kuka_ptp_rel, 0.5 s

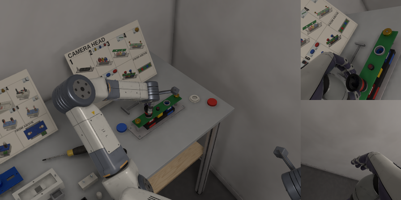R joints 117 13 -83 93 -100 95 -101, 519 43 274, 0 0 -100, 100 0 0, 96, tips 15 -12 123, 21 106 124, 4 106 125, -13 107 122, -28 104 102. L joints 28 139 -58 117 79 -50 91, 251 666 113, -1 -1 -100, -13 -99 1, 32, tips 14 -22 124, 24 -70 126, 7 -70 125, -10 -41 57, -22 -41 52. Torso joints 606. Base. Camera -17 -206 1097, 21 67 -72, 95 -30 0

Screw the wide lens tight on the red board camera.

R: PTP_REL {A1 0.13, A2 -0.16, A3 0.06, A4 -0.13, A5 0.08, A6 0.11, A7 0.00}
L: PTP_REL {A1 22.63, A2 -2.00, A3 -11.34, A4 -5.72, A5 19.23, A6 9.38, A7 -63.59}
L: GRIP(17.4)
L: SET_ring({ring_x 0.1, ring_y -1.6, ring_z -0.6})
L: SET_little({little_x -0.4, little_y -1.0, little_z -1.0})
SET_torso({t1 -0.9})
